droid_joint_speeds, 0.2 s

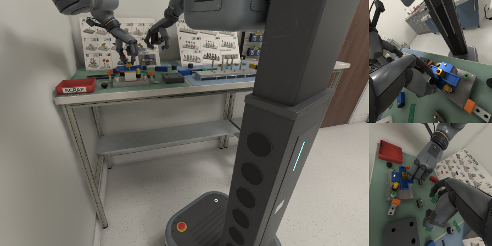R joints 100 59 -104 111 -116 39 -118, 511 -29 987, 1 1 -100, 89 46 1, 21, tips 17 21 108, 26 72 109, 6 44 75, -13 40 67. L joints 61 36 -52 72 105 -99 -97, 557 101 945, 0 -2 -100, 79 61 -1, 10, tips 17 -29 124, 25 -67 125, 6 -44 74, -13 -40 67. Torso joints 710. Base. Camera -278 454 1104, 68 -55 -48, -63 -78 1

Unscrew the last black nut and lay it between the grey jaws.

[0.00, -0.01, 0.00, 0.00, 0.00, 0.01, 0.01, 0.79, 0.000, 0.000, 0.000, 0.000, 0.000, 0.000, 0.000, 0.000, 0.000, 0.000, 0.000, 0.000, -0.01, -0.01, 0.02, 0.00, -0.01, -0.02, 0.02, 1.00, 0.003, -0.018, -0.009, -0.004, 0.022, -0.008, 0.000, 0.000, 0.000, 0.000, 0.000, -0.006, 0.000, 0.000, 0.000, 0.00]
